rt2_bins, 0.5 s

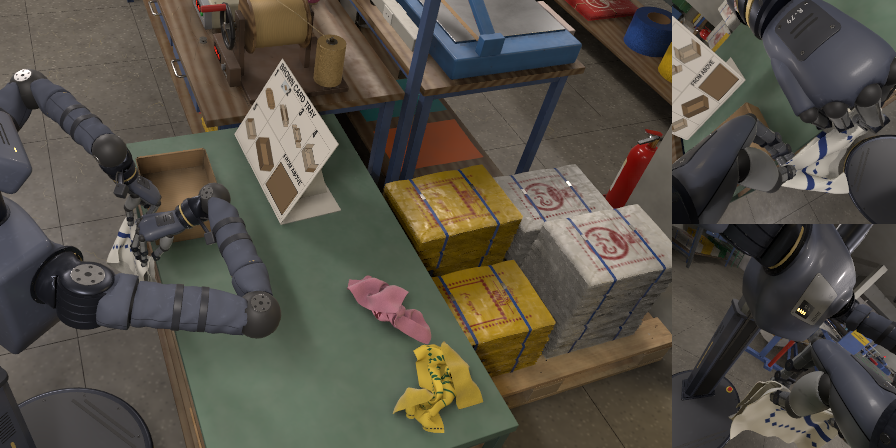R 288 -145 1029, -29 22 -93, -74 57 36, 1, tips 16 32 125, 25 47 125, 7 49 126, -10 43 56, -22 41 51. L 362 -49 1030, -26 20 -95, -74 58 32, 1, tips 14 -34 125, 22 -51 125, 6 -50 127, -10 -43 56, -22 -42 51. Base. Camera -417 -976 2270, 62 32 -72, 55 -83 11

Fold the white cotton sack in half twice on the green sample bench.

0 127 127 127 128 128 128 255 128 128 128 128 128 128 128 128 128 128 128 128 128 128 128 128 127 128 128 128 128 255 128 128 128 128 128 128 128 128 128 128 128 128 128 128 128 129 128 136
